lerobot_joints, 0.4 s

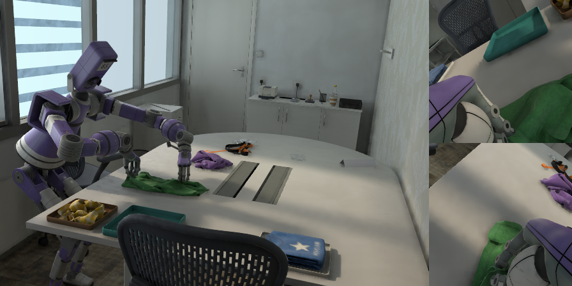R joints 103 43 -88 123 73 -58 -1, 396 -24 50, -2 -11 -99, 17 98 -11, 0, tips 17 45 122, 22 58 125, 4 53 124, -12 51 122. L joints 108 23 -84 59 106 -47 -43, 656 24 53, 4 -10 -99, -40 91 -11, 0, tips 14 -41 125, 26 -46 124, 5 -45 124, -12 -47 121. Torso joints 330. Base. Camera 1371 -1860 782, -27 93 -26, 95 30 6
{"right_j1.pos": 103.2, "right_j2.pos": 43.3, "right_j3.pos": -87.6, "right_j4.pos": 122.6, "right_j5.pos": 72.6, "right_j6.pos": -57.6, "right_j7.pos": -0.9, "right_grip.pos": 0, "right_thumb_x.pos": 17.1, "right_thumb_y.pos": 45.1, "right_thumb_z.pos": 122.0, "right_index_x.pos": 21.6, "right_index_y.pos": 58.1, "right_index_z.pos": 125.3, "right_middle_x.pos": 3.8, "right_middle_y.pos": 52.9, "right_middle_z.pos": 123.9, "right_ring_x.pos": -12.3, "right_ring_y.pos": 51.0, "right_ring_z.pos": 121.8, "left_j1.pos": 107.6, "left_j2.pos": 22.9, "left_j3.pos": -83.9, "left_j4.pos": 58.7, "left_j5.pos": 105.6, "left_j6.pos": -47.3, "left_j7.pos": -42.8, "left_grip.pos": 0, "left_thumb_x.pos": 14.1, "left_thumb_y.pos": -40.6, "left_thumb_z.pos": 124.9, "left_index_x.pos": 25.8, "left_index_y.pos": -46.3, "left_index_z.pos": 124.3, "left_middle_x.pos": 5.2, "left_middle_y.pos": -45.1, "left_middle_z.pos": 124.3, "left_ring_x.pos": -12.1, "left_ring_y.pos": -47.2, "left_ring_z.pos": 121.5, "t1.pos": 330.0, "forward.pos": 0.0, "left.pos": 0.0, "turn_left.pos": 0.0}

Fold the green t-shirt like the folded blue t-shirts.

{"right_j1.pos": 102.1, "right_j2.pos": 38.6, "right_j3.pos": -88.7, "right_j4.pos": 120.5, "right_j5.pos": 68.8, "right_j6.pos": -58.8, "right_j7.pos": 2.3, "right_grip.pos": 0, "right_thumb_x.pos": 17.4, "right_thumb_y.pos": 59.5, "right_thumb_z.pos": 115.7, "right_index_x.pos": 20.4, "right_index_y.pos": 44.9, "right_index_z.pos": 120.2, "right_middle_x.pos": 4.2, "right_middle_y.pos": 49.3, "right_middle_z.pos": 122.3, "right_ring_x.pos": -12.3, "right_ring_y.pos": 50.9, "right_ring_z.pos": 121.8, "left_j1.pos": 106.4, "left_j2.pos": 23.4, "left_j3.pos": -83.3, "left_j4.pos": 58.2, "left_j5.pos": 105.8, "left_j6.pos": -47.2, "left_j7.pos": -44.5, "left_grip.pos": 0, "left_thumb_x.pos": 17.6, "left_thumb_y.pos": -66.2, "left_thumb_z.pos": 113.9, "left_index_x.pos": 19.1, "left_index_y.pos": -35.5, "left_index_z.pos": 119.4, "left_middle_x.pos": 5.1, "left_middle_y.pos": -40.0, "left_middle_z.pos": 121.4, "left_ring_x.pos": -12.1, "left_ring_y.pos": -47.8, "left_ring_z.pos": 121.5, "t1.pos": 330.0, "forward.pos": -0.2, "left.pos": 0.0, "turn_left.pos": 0.0}
